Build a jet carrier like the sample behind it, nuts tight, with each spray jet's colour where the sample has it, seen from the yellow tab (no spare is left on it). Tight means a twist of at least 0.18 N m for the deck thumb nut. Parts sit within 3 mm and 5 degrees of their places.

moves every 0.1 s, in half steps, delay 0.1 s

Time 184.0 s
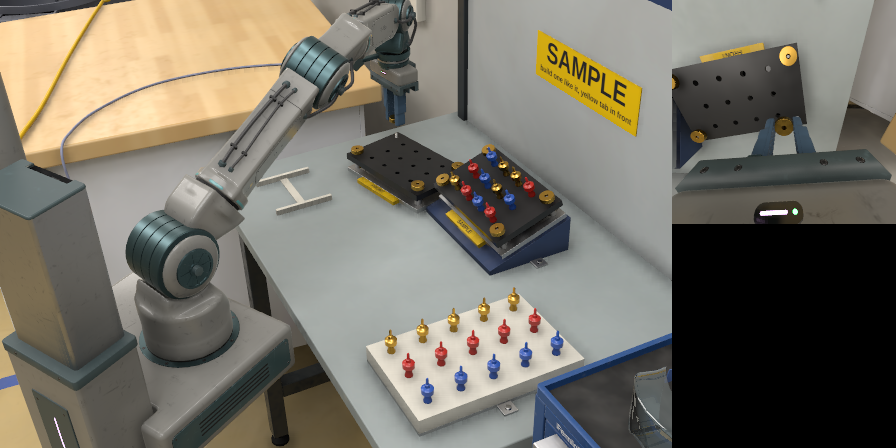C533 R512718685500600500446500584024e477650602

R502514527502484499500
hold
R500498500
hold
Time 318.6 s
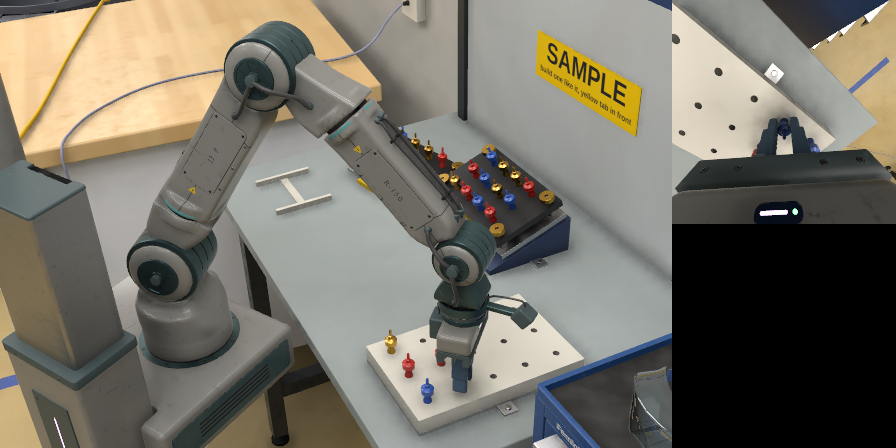C533 R527731498500600500464500407017e468613526

R499438509
R498434522
R500440558
R499450593
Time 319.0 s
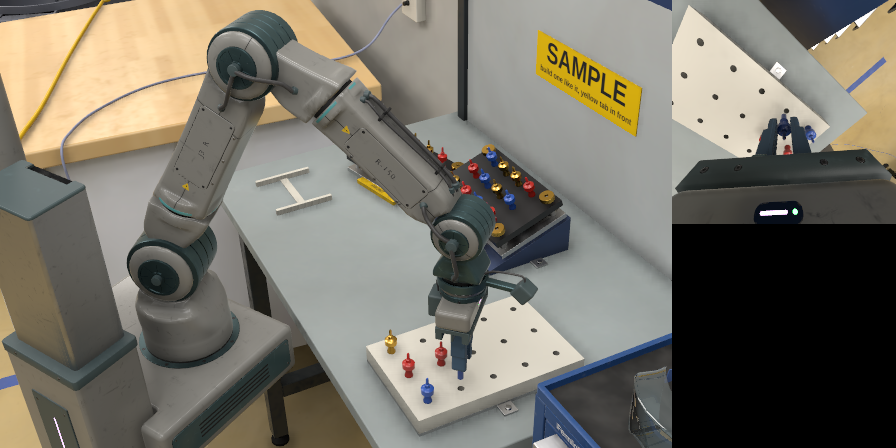C533 R527720500500600500464500407017e462609529

R500462618500498500500
R502470627
R501476629
R499478632
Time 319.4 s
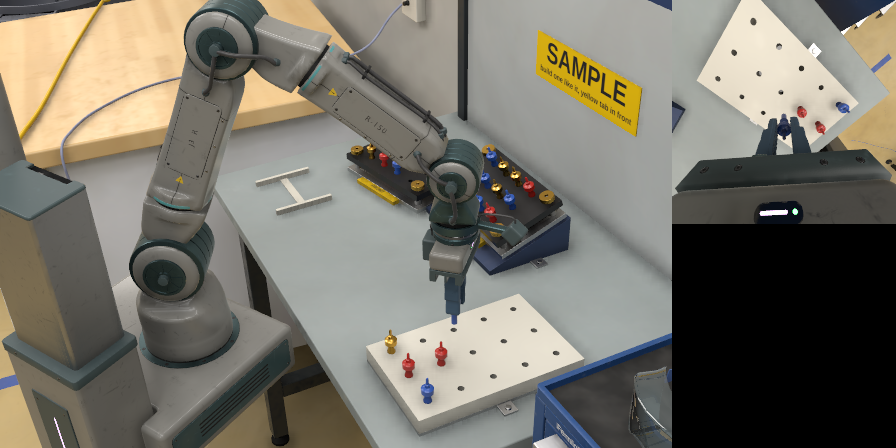C533 R527711522500600500464500407017e454605537

R499482632
R499484632
R499488632
R502488633
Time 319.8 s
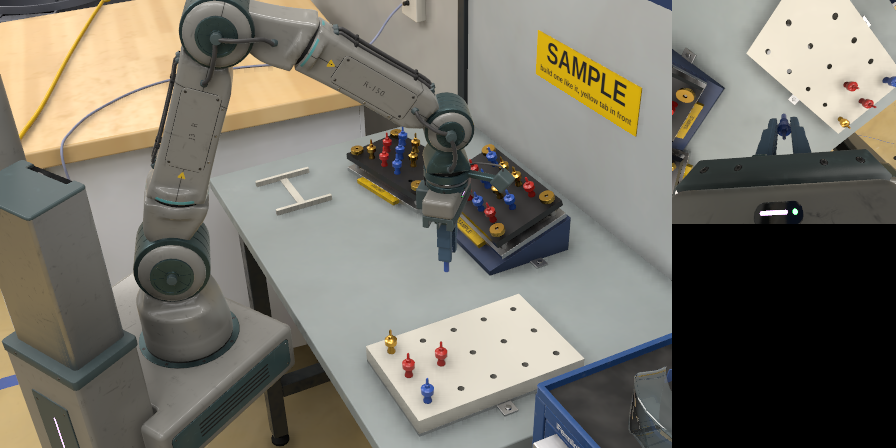C533 R527708546500600500464500407017e451604544

R502492633501498502500
R501492631
R499494632
R499496632
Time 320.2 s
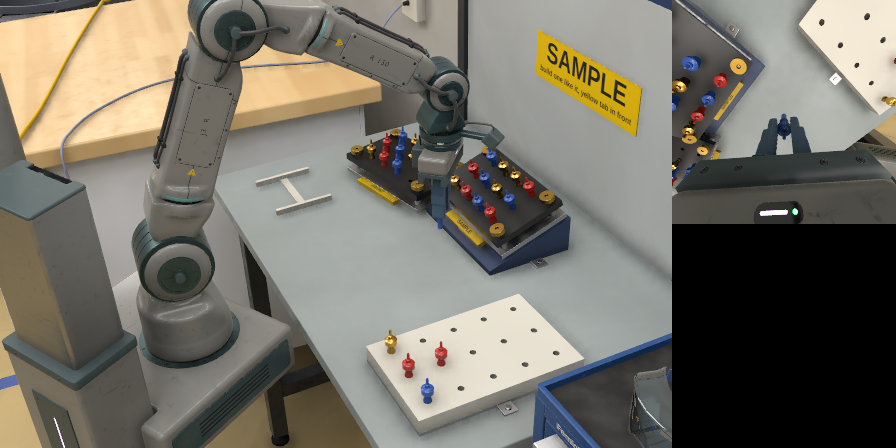C533 R527706577499600500465499406017e453606552

R500500634
R502502633e533526549
R501506631e534532553
R501510631e536538561
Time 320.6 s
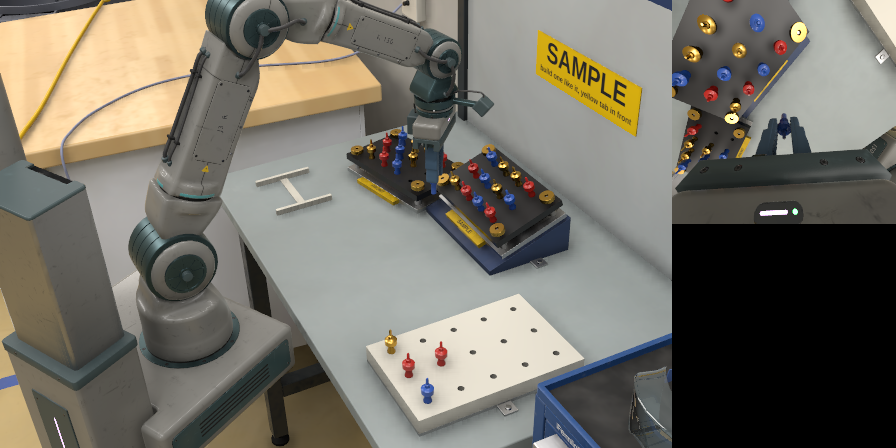C533 R527705605499600500465500406017e459610562

R500516634e534544568
R501522629e534550573
R501534620499498498500e532554573
R500542608e528556569
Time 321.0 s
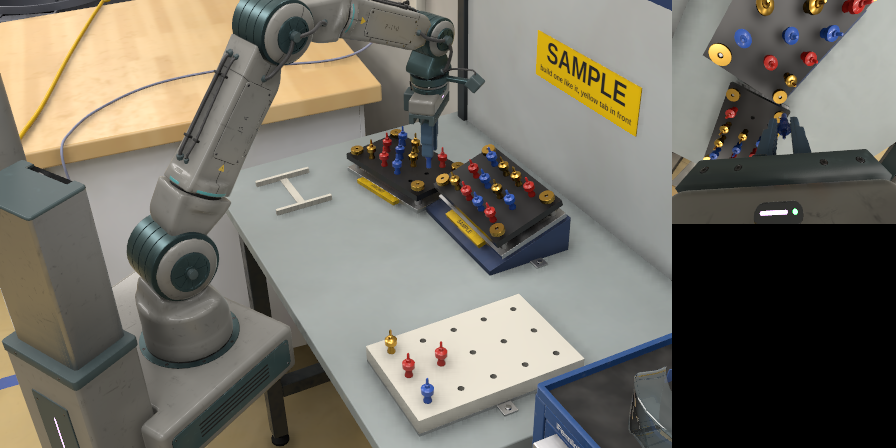C533 R527708632499600500465499406017e466619576

R500546574
R500542537502500499500
R502524510
hold
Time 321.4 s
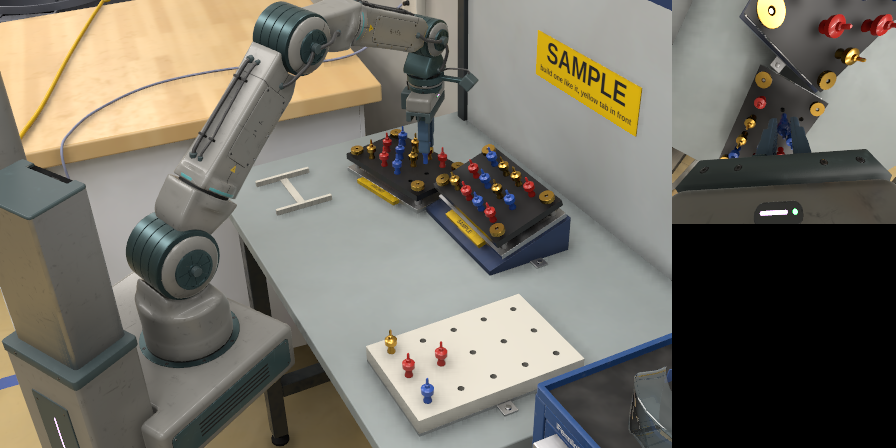C533 R526717649500600499466499406017e471629587

R500500500
hold
R500502500
R502512499
R501524497
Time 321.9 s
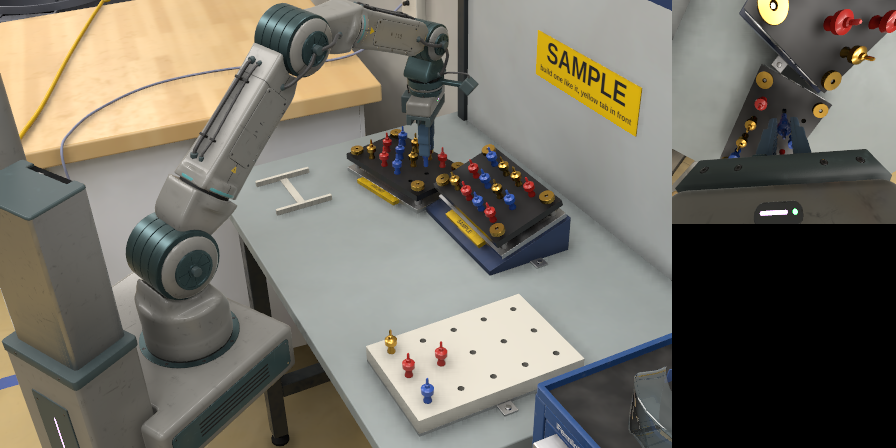C533 R526719649500600500466500406017e471629587

R501530497
R502530499
R500530500
R500530500
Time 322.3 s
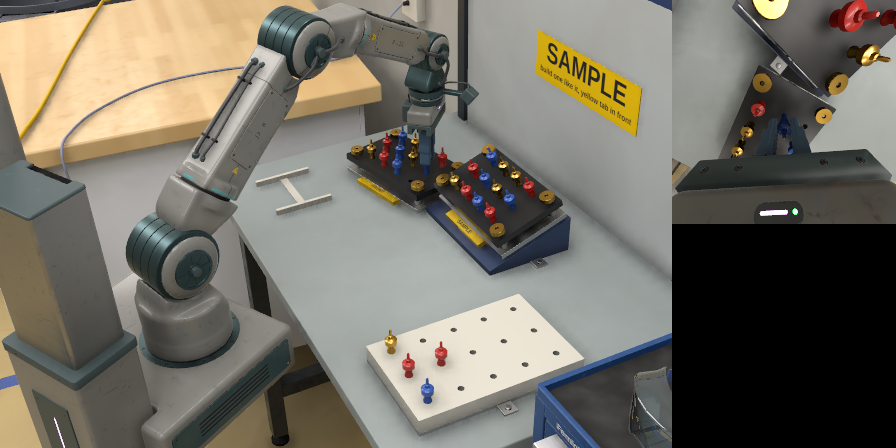C533 R527724649500600500466500406017e472631588

R500520500
hold
hold
R500502500500500500512
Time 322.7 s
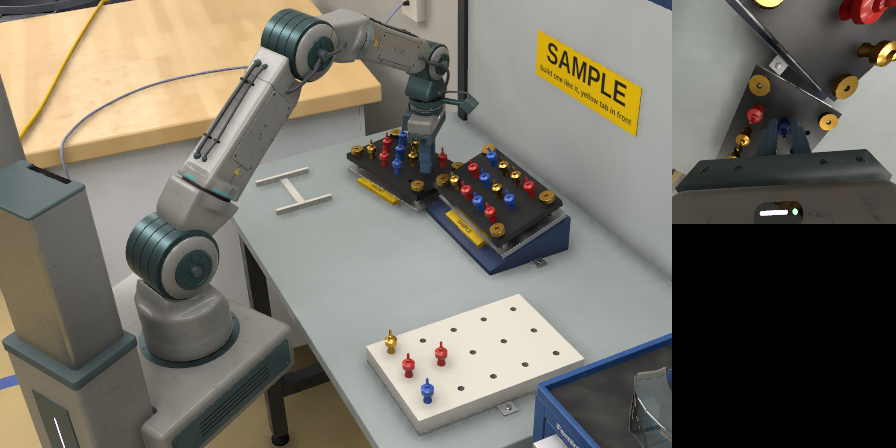C533 R527728649500600500466500406017e473632589

hold
hold
hold
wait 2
R500476500
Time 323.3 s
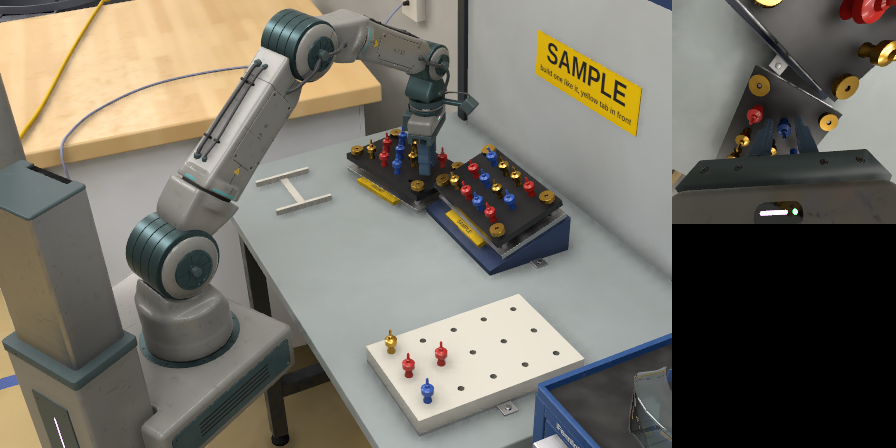C533 R527728649500600500466500406029e473633589

R500450496
R498420475
R497408445
R494416410
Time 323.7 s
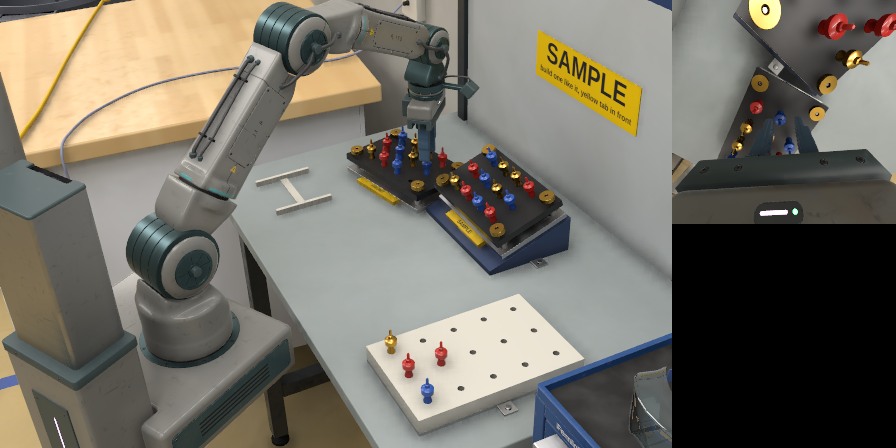C533 R527717646500600500466500406029e471629586

R494438384
R495462370
R495478364
R493488360
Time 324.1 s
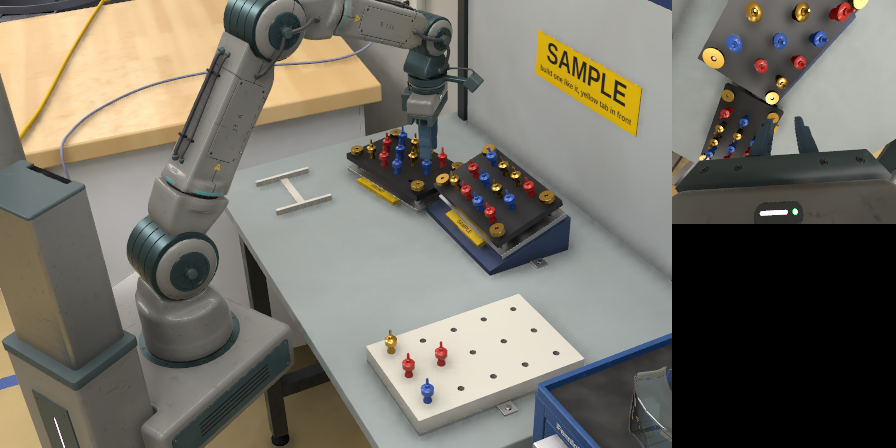C533 R526705622500600500466500406029e463615571

R491494361
R492500363500502500500
R494506362
R494510362
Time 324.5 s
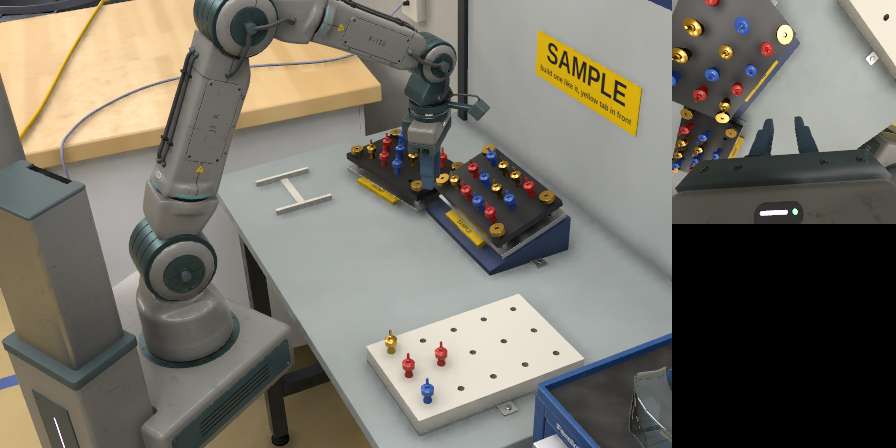C533 R524704596500600500465501406029e455607557

R494512362
R493516365
R494518362
R495522364
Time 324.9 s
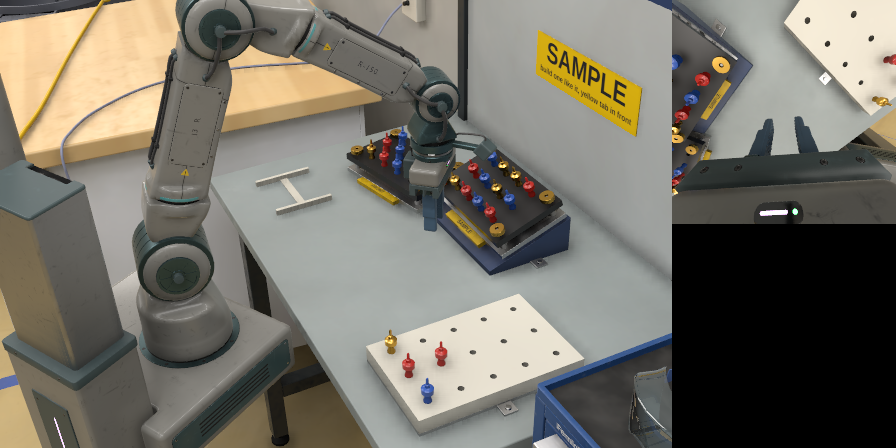C533 R523707564500600500465501406029e449604548

R493524365
R493528365
R494532367
R495536370500502500500e525510462
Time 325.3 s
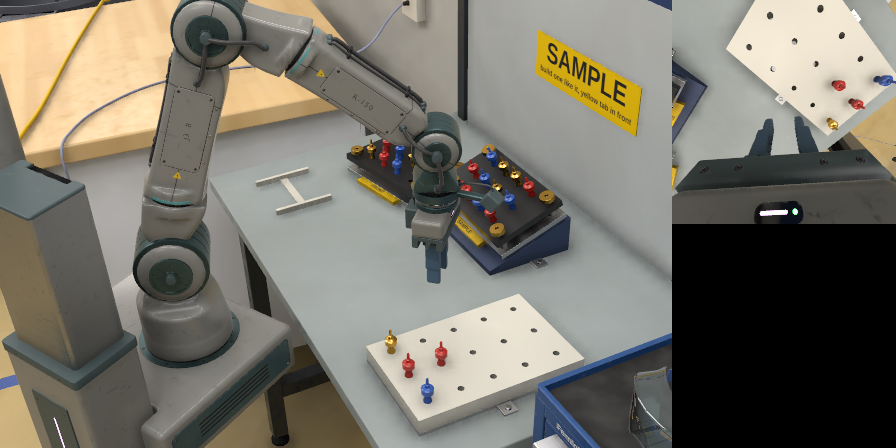C533 R522712539500600500465500406029e449603542

R496538383
R496538411
R498532447
R499520477
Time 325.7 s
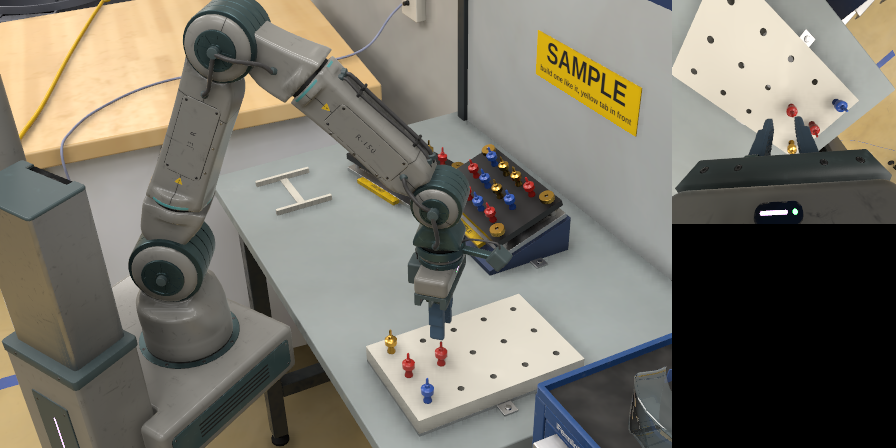C533 R521720514500600501464501407029e455606535

hold
hold
hold
hold
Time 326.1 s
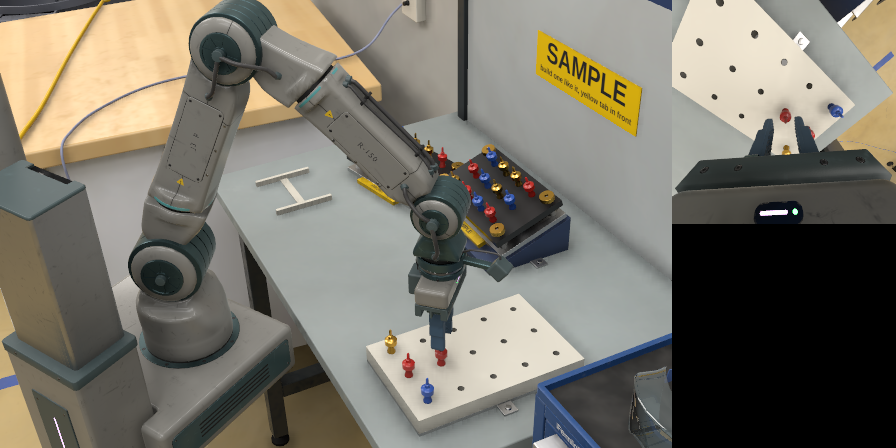C533 R521722512500600500464500407029e457607533

R499510498
R498520496
R498532496
R501538497
R500534500
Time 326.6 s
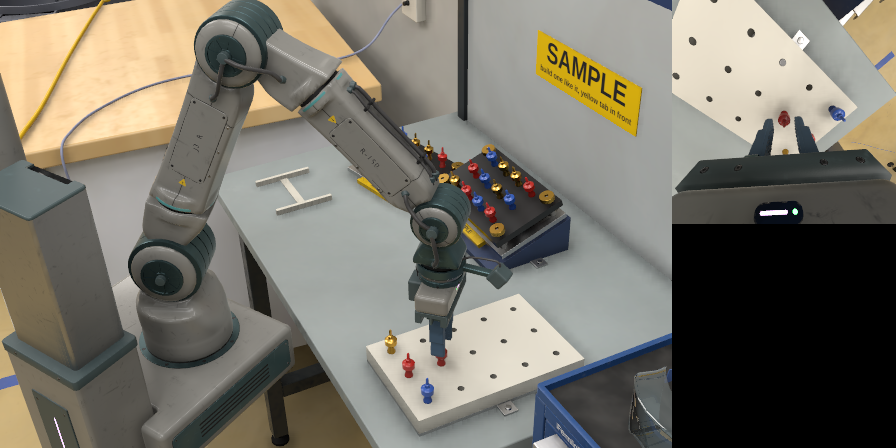C533 R521726512500600500464500407029e459608533

R501524502
R501512502
hold
R500500500
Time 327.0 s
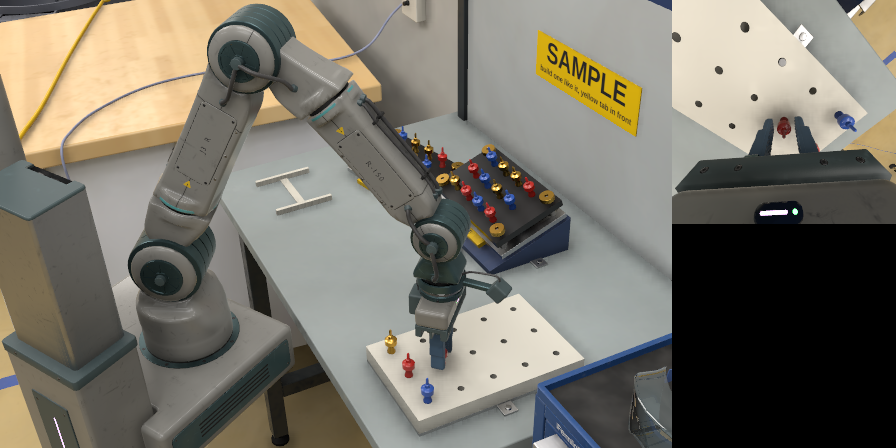C533 R521731512500600500464500407029e462609532

R500500500500500500471
hold
R500500500
hold
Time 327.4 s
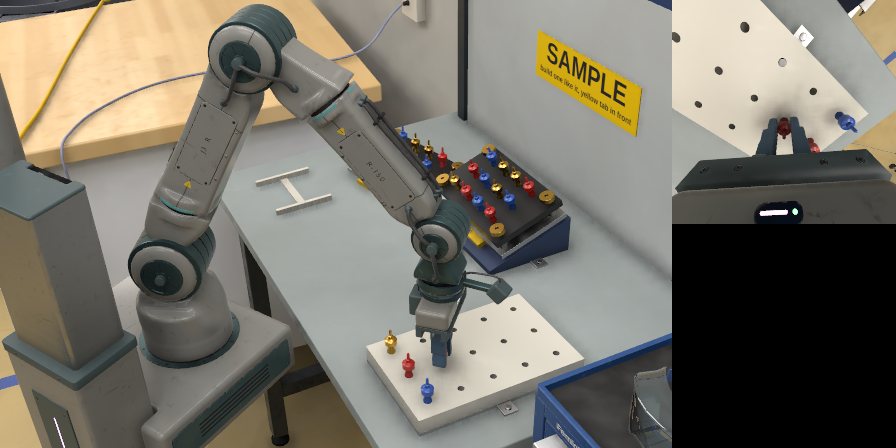C533 R521731512500600500464500407017e463609532

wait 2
R500478500
R499454503
R497436510
R500434526
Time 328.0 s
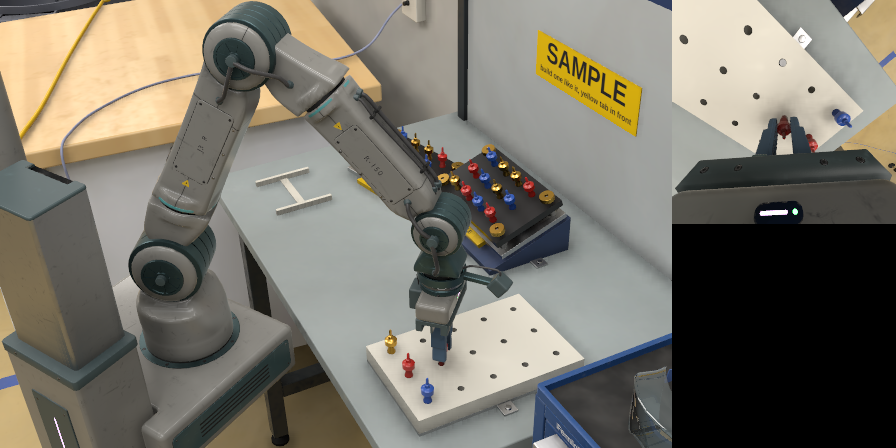C533 R521727512500600500464500407017e460608533

R500442563
R497454600
R496468624
R498476633500498500500
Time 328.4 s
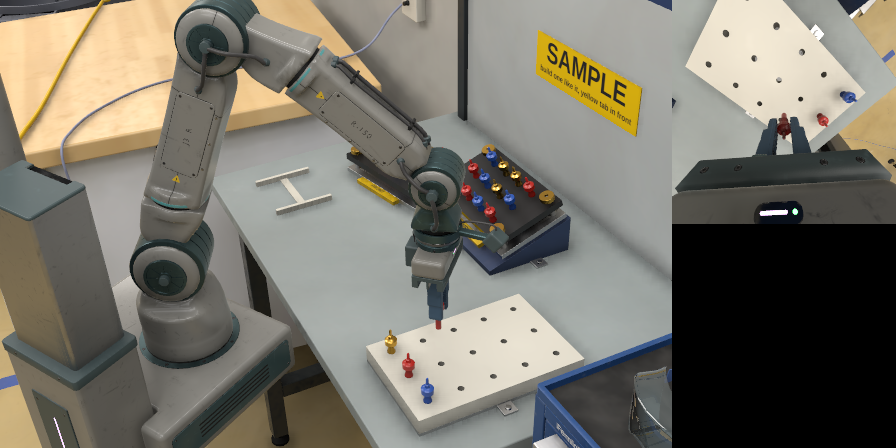C533 R521715524500600500464500407017e450604538

R499482636
R497484637
R497488637501500502500
R497490637
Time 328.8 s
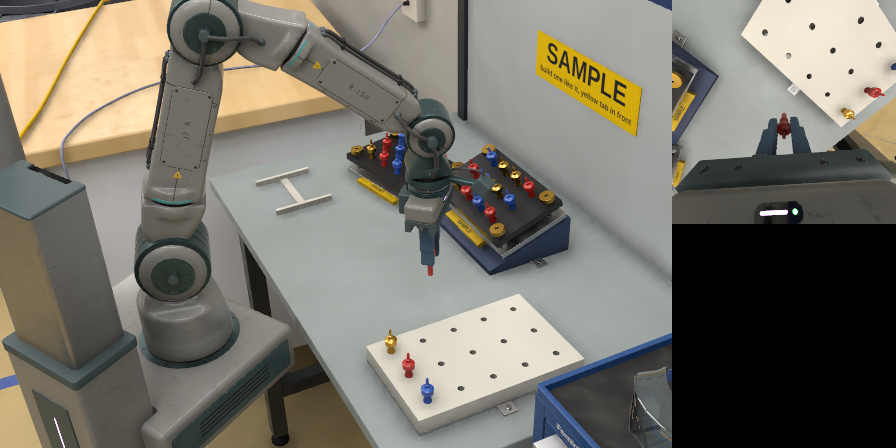C533 R520711552500600500465500406017e447603544

R497494637500498500500
R497496637
R497498637
R499500636
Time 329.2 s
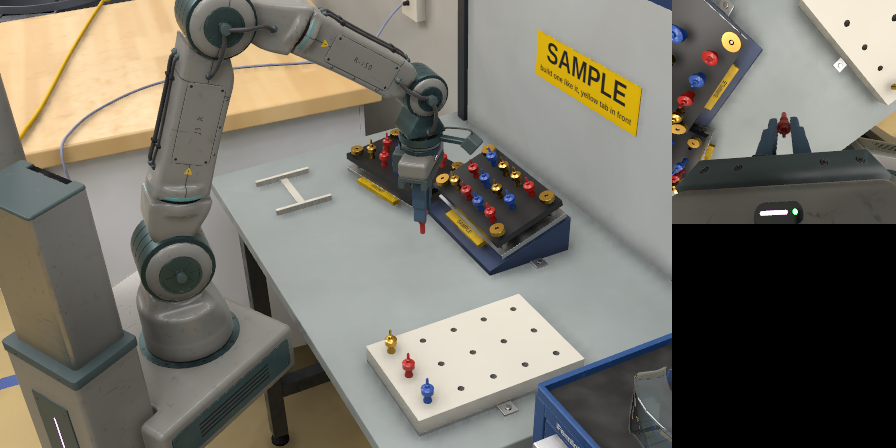C533 R519709581500600499466499406017e449605552

R499502636
R497506637e539528553
R497510637
R498514634
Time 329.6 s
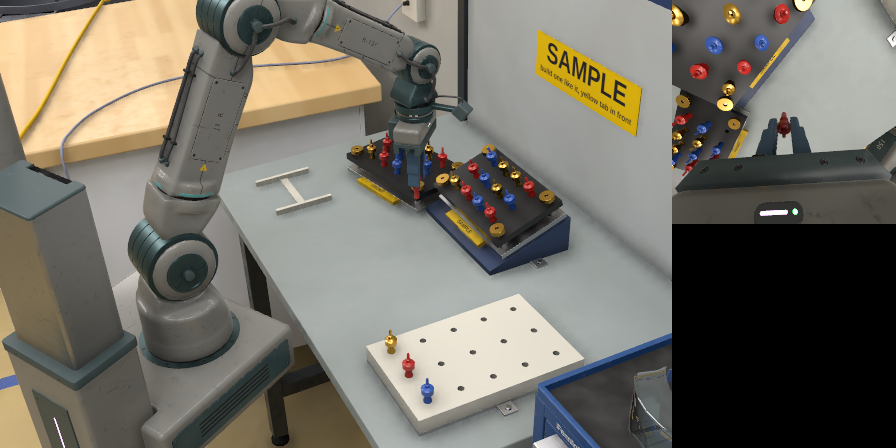C533 R519709606500600499466499406017e456609563

R499522630500498500500
R499528619
R500534584
R498534548
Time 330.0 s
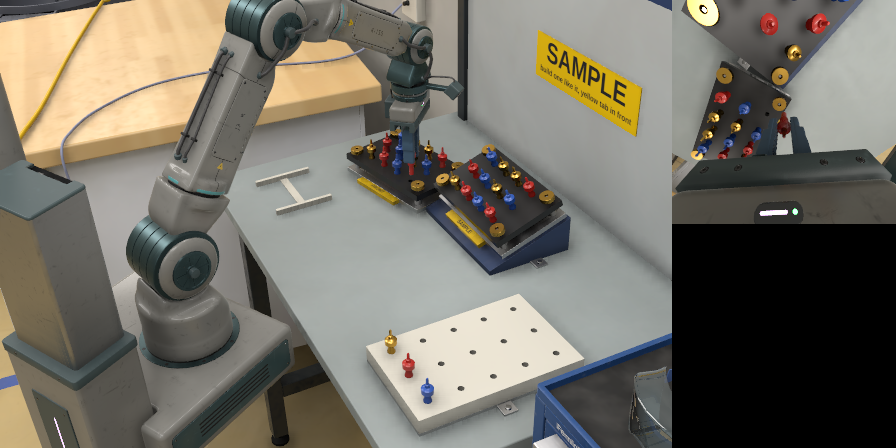C533 R518714636500600499466499406017e464619578

R501522519
hold
R500500500
hold
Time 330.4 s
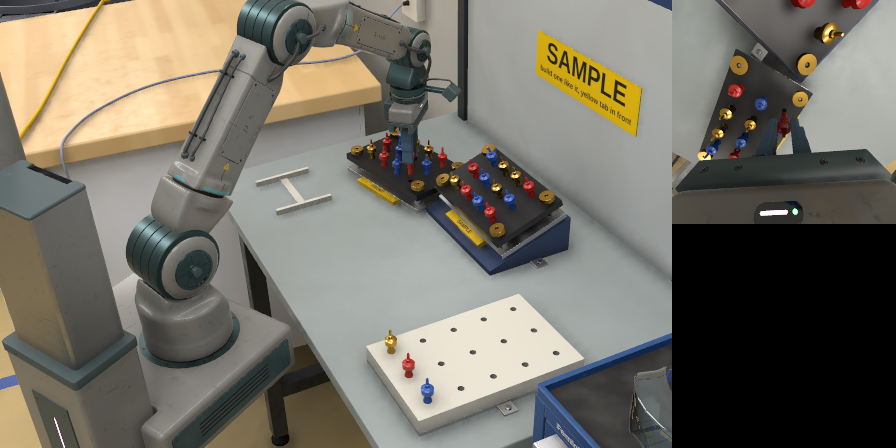C533 R518719643500600499466499406017e466622582

R499502498
R502512499503500501500
R504522498503500503500
R502528499
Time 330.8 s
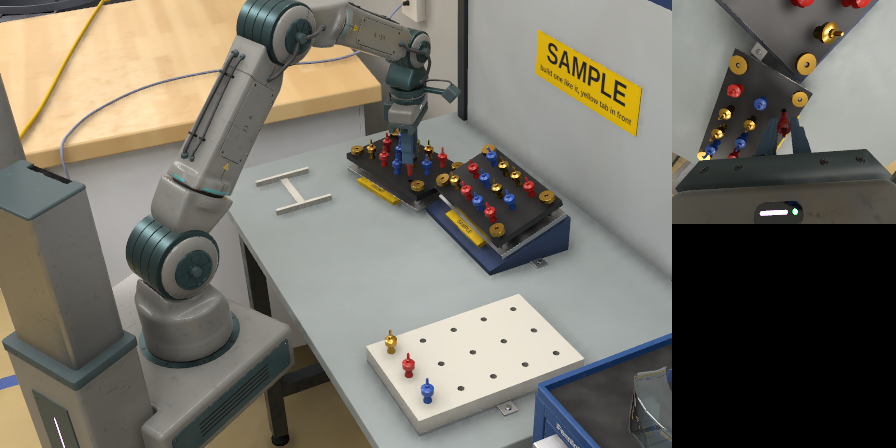C533 R518719643500600500466500406017e466622582

R500528500
R500530500
R502532499
R502520499
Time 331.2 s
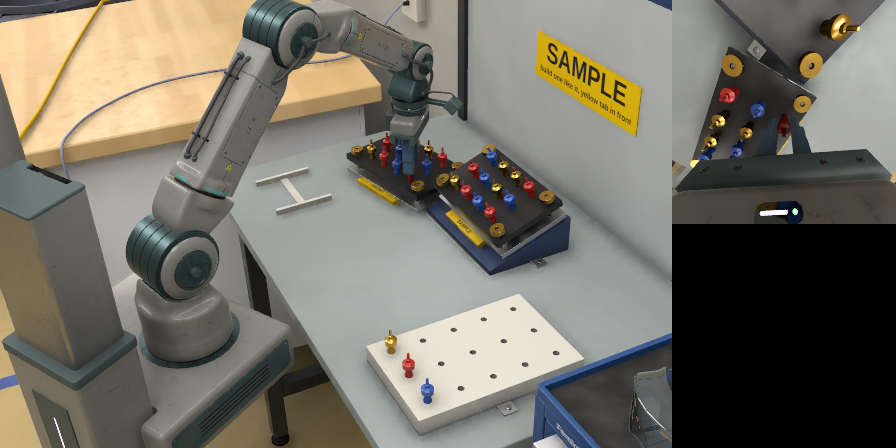C533 R518725643499600501467500406017e468625583

R500506500
hold
hold
R500500500500500500512
